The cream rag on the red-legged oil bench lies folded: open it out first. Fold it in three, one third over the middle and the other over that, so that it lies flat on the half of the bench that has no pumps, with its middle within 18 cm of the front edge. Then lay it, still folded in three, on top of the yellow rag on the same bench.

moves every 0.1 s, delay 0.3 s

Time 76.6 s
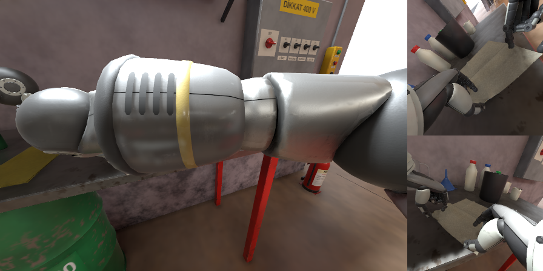C524 R444539322455584530534485593022t513515605i512564606m506536562r492534554l482533549e534506275 L417544341502600503440503420018t512481604i513439605m505462561r492466555l482467550e365530260 E524524

R500500500 Lm500500501
R502499500500499500500 L500500499500499500500t500502500i500498500m500500501
R511499501499499501500t500499500i500501500r500499500 L500500500500493500500t500503500i500497500
R523499503497498502500 L501500501500486500500
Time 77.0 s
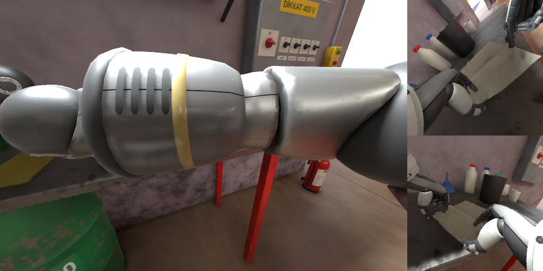C524 R443538321455584532534483593023t513515605i512564606m506536562r492534555l482533550e534505275 L417544340502600503441503420018t512482604i513439605m505463561r492466556l482467550e365530259 E524524

R529499503495498503500 L502500501500483499500
R529499503495498504500 L502500500500483500500
R528499503495498503500 L501500500500483500500
R528499504495498503500 L502500501500483500500
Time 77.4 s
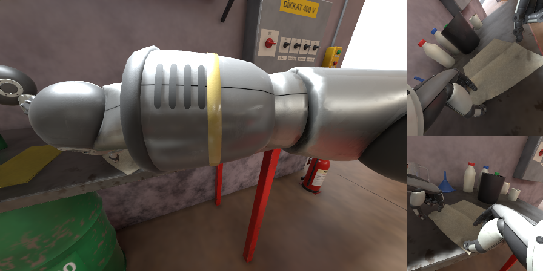C524 R449538322453583528532486594024t513514605i512564606m506536562r492534555l482533550e540505275 L417544340502600503452503412022t512484604i513436605m505463562r492466556l482467550e365530258 E524524

R528499504495498503500 L502500501500483500500
R527499503496498503500 L501500501500483500500
R521499502497498502500 L501500500500483500500
R513499501498499501500 L501500500500483500500
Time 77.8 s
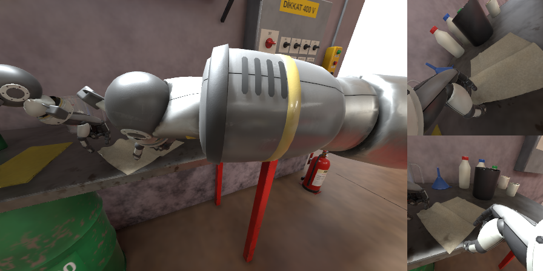C524 R461537322448583521530495595024t512514605i512565606m506536562r492533555l482533550e553508273 L418544340501600503476503403023t512485604i513436605m505463562r492466556l482467550e365530259 E524524

L501501501500483500500
L501500501499483500500
L502500501499483500500
R500500501 L502500501500483500500
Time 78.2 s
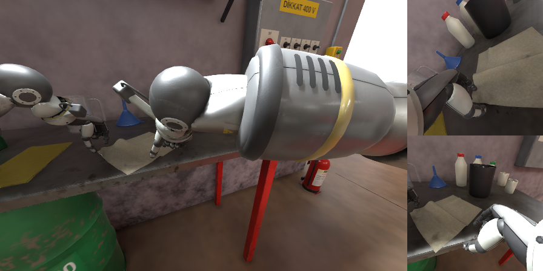C524 R469537323445582517528499596024t512514605i512565606m506536562r492533555l482533550e562510271 L418544341500600504501504400023t512485604i513436605m505463562r492466556l482467550e366529262 E524524

L501501500500483500500
R500500500 L501501500500483500500
L502501501500483500500
L501500501500483500500
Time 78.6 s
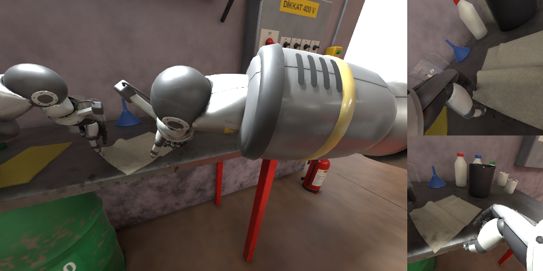C524 R469537323445582517528499596024t512514605i512565606m506536562r492533555l482533550e563510271 L419544341500600503529503404023t512485604i513436605m505463562r492466556l482467550e368529269 E524524

L501500500499484500500
L501501500499483500500
L501501501500483500500
L501501501500484501500
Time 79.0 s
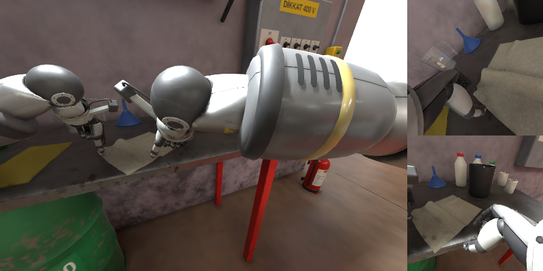C524 R469537323445582517528499596024t512514605i512565606m506536562r492533555l482533550e563510271 L419544341499600503549503413023t512485604i513436605m505463562r492466556l482467550e371528273 E524524

L501502500500488501500
L501503500500492500500
Re500500501 L501504501499494500500e503496504
L501508501499496500500e501496502
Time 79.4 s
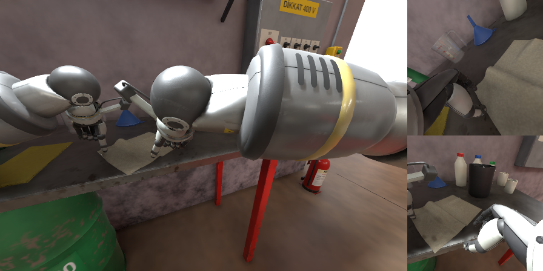C524 R469537323445582517528499596024t512514605i512565606m506536562r492533555l482533550e563510271 L420545341498600502568503427023t512485604i513436605m505463562r492466556l482467550e374528279 E524524

L501512500e499500498
L500512499e498502498
L500506500e499502498
Le499501499
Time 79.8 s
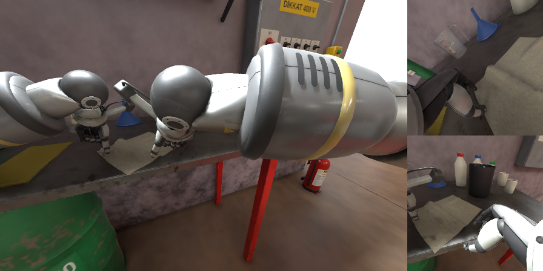C524 R469537323445582517528499596024t512514605i512565606m506536562r492533555l482533550e563510271 L420547341498600502574502433023t512485604i513436605m505463562r492466556l482467550e375526281 E524524

hold
hold
hold
hold
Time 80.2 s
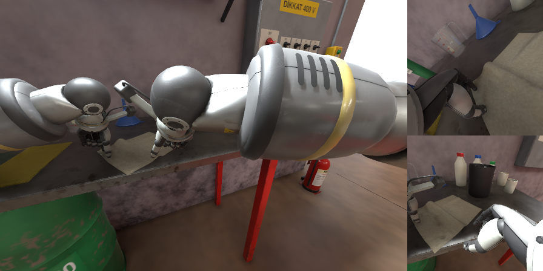C524 R469537323445582517528499596024t512514605i512565606m506536562r492533555l482533550e563510271 L420549341498600502574502432023t512485604i513436605m505463562r492466556l482467550e375527281 E524524

L500501500
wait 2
L500501500
hold
L499502499500499500500
L498502497500498500500
L497502495500496500500
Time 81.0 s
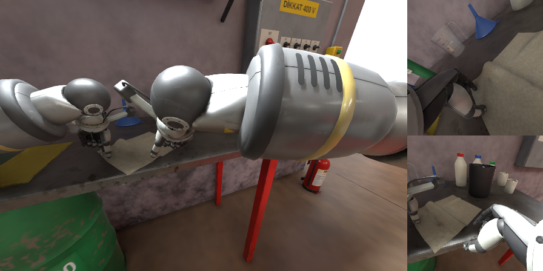C524 R469537323445582517528499596024t512514605i512565606m506536562r492533555l482533550e563510271 L420550341498600501574502432023t512485604i513436605m505463562r492466556l482467550e375527281 E524524

L496503493500495500500
L495510492497496501500t500498501i500503500
L497500496499498501500t499496501i500505500
L499498500501499500500i500505500
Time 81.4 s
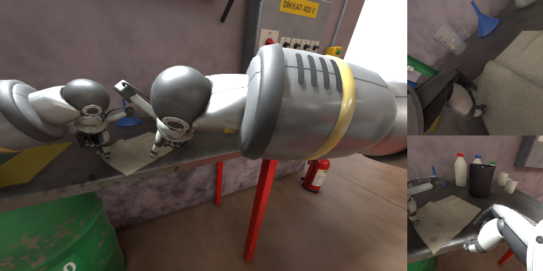C524 R469537323445582517528499596024t512514605i512565606m506536562r492533555l482533550e563510271 L419550340498600502577502436022t513484604i513436605m505463562r492466556l482467550e374527280 E524524

L500500502t499496500i500505500
L500501500t500494500i500505500
L500501500t500494500i500505500
L500500500t500495500i500506500
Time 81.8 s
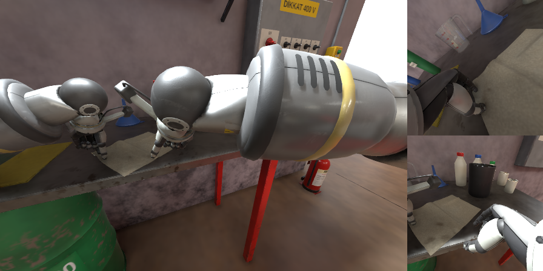C524 R469537323445582517528499596024t512514605i512565606m506536562r492533555l482533550e563510271 L419550339499600502578502438017t512481605i513441605m505463562r492466556l482467550e374527279 E524524

Lt500494500i500506500
Lt500494500i500506500
Lt500494500i501506500
Lt500494500i501506500
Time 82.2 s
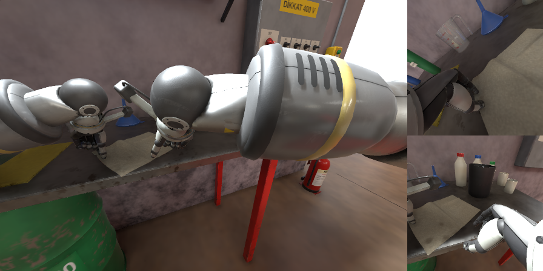C524 R469537323445582517528499596024t512514605i512565606m506536562r492533555l482533550e563510271 L419550339499600502578502438006t513474605i513448606m505463562r492466556l482467550e374527279 E524524

Lt500494500i501506500
L500501500t500494500i501506499
Lt500493499i501507498
hold
